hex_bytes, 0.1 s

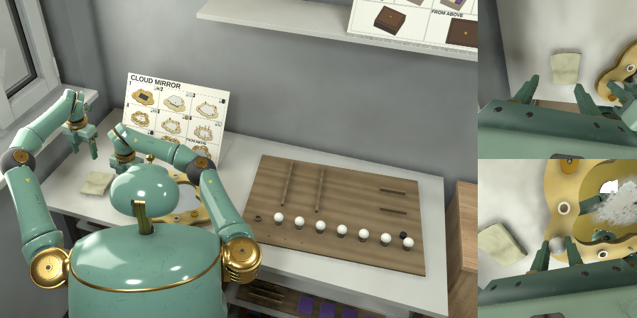R -355 1098 1149, 0 100 0, 91 0 -41, 29. L -518 1022 1226, 1 100 0, 92 0 -40, 70. Base. Camera 1163, 1 65 76, 100 -2 0

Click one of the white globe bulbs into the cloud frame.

7FC7F6804800800800CD58008008008008008005D9800800800
